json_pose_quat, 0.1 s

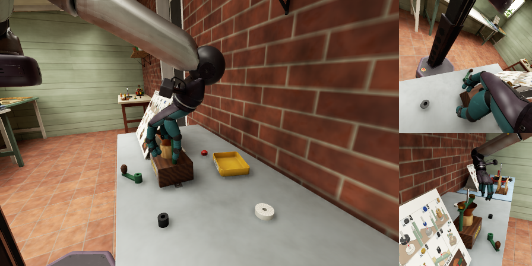R 330 -424 159, 0 -1 -100, -30 95 -1, 45, tips 15 17 124, 24 77 126, 6 76 125, -10 40 66, -21 39 59. Base. Camera 93 -791 348, 67 68 -31, 71 -71 -2
{"arm": {"position": [0.330, -0.424, 0.159], "rotation": [0.003, 0.154, -0.988, 0.007], "gripper": 0.045, "thumb": [0.015, 0.017, 0.124], "index": [0.024, 0.077, 0.126], "middle": [0.006, 0.076, 0.125], "ring": [-0.010, 0.040, 0.066], "little": [-0.021, 0.039, 0.059]}, "base": [0.000, 0.000, 0.000]}

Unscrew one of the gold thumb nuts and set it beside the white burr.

{"arm": {"position": [0.348, -0.406, 0.190], "rotation": [0.000, -0.142, -0.990, -0.002], "middle": [0.006, 0.076, 0.126], "ring": [-0.010, 0.041, 0.066], "little": [-0.021, 0.039, 0.060]}}
